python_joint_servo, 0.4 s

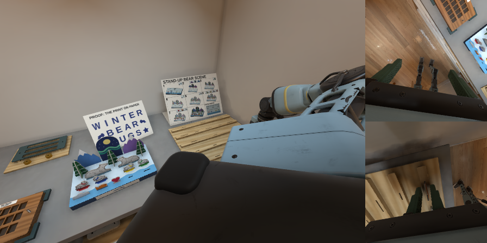R joints 80 125 -108 80 119 -54 72, 12 -772 41, 1 0 -100, -78 63 -1, 20. L joints 119 25 -70 87 -82 114 -115, 494 124 331, 0 0 -100, 0 -100 0, 110. Torso joints 465. Base. Head -63 34. Camera 115 -79 542, 37 -74 -56, -89 -45 0
right.servo_j([1.404, 2.180, -1.878, 1.391, 2.074, -0.947, 1.252])
right.gripper.move(0.020)
left.servo_j([2.071, 0.429, -1.216, 1.511, -1.430, 1.998, -2.001])
left.gripper.move(0.110)
torso.move(0.465)
base.move(0.000, 0.000, 0.000)
head.move(-1.107, 0.594)

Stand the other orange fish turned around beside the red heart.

right.servo_j([1.410, 2.174, -1.890, 1.385, 2.076, -0.940, 1.250])
right.gripper.move(0.000)
left.servo_j([2.071, 0.428, -1.216, 1.510, -1.431, 1.998, -2.001])
